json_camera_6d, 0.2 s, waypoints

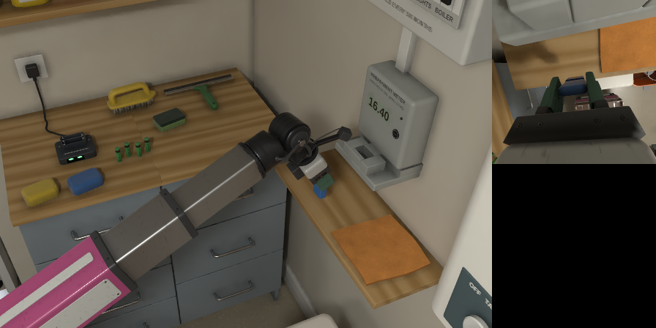R 178 31 1285, 46 53 71, 39 60 -70, 39. Camera 1888, 0 -76 -65
{"arm": {"position": [0.178, 0.031, 1.285], "rotation": [0.795, -0.603, -0.068, 0.392, 0.595, -0.702], "gripper": 0.039}}

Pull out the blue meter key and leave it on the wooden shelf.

{"arm": {"position": [0.192, 0.052, 1.318], "rotation": [0.795, -0.603, -0.067, 0.392, 0.596, -0.701], "gripper": 0.029}}
